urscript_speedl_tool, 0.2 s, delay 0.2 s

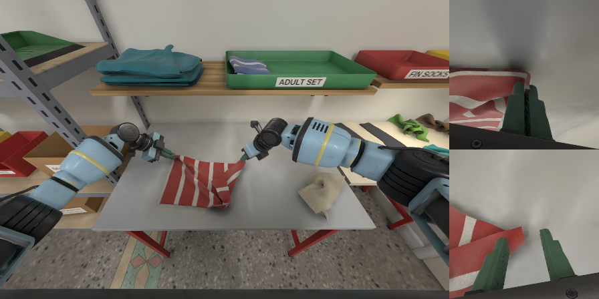R 98 491 430, -28 91 29, 83 8 55, 38. L -236 504 449, 53 82 23, -1 -26 97, 3. Base. Head 0 46. Camera 1299, 0 72 70, 100 0 0

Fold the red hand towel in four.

speedl(in_tool([0.003, -0.004, 0.052, 0.00, 0.00, 0.00]), a=5) # right
rq_move(168) # right
speedl(in_tool([0.000, 0.000, 0.000, 0.00, 0.00, 0.00]), a=5) # left
rq_move(251) # left
set_base([0.000, 0.000, 0.00])
set_head([0.00, 0.00])
